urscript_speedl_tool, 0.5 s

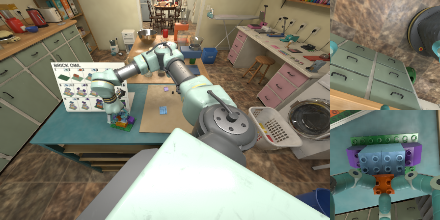R -255 504 361, -5 100 1, 65 4 -76, 23, tips 0 -23 132, 16 9 131, -15 9 132. L -521 342 -226, 0 100 0, 59 0 81, 142, tips 0 82 147, 71 -41 147, -71 -41 147. Base. Head -54 50. Camera 1437, 0 77 64, 100 0 0

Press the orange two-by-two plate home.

speedl(in_tool([0.000, 0.001, 0.008, 0.00, 0.00, 0.00]), a=5) # right
rq_move(241) # right
set_thumb([0.000, 0.000, 0.000]) # right
set_index([0.000, 0.000, 0.000]) # right
set_middle([0.000, 0.000, 0.000]) # right
speedl(in_tool([0.000, 0.000, 0.000, 0.00, 0.00, 0.00]), a=5) # left
rq_move(0) # left
set_thumb([0.000, 0.000, 0.000]) # left
set_index([0.000, 0.000, 0.000]) # left
set_middle([0.000, 0.000, 0.000]) # left
set_base([0.000, 0.000, 0.000])
set_head([0.00, 0.00])
